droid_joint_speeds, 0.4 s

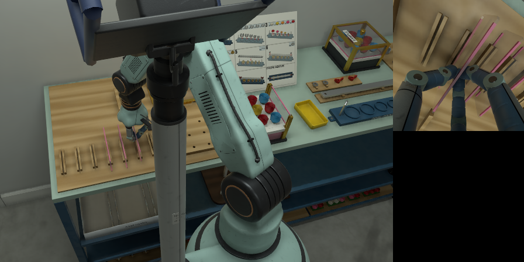R joints -24 32 110 -7 31 -59, 410 193 76, 0 0 -100, 2 100 0, 0, tips 0 -10 146, 5 3 146, -5 3 146. Torso joints 272. Base. Camera -389 317 1030, 60 -26 -75, -32 -94 7

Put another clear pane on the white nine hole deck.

[0.01, -0.21, 0.01, 0.04, 0.21, -0.05, 0.86, 0.000, 0.000, 0.000, 0.000, 0.000, 0.000, 0.000, 0.000, 0.000, 0.000, 0.000, 0.000, 0.000]
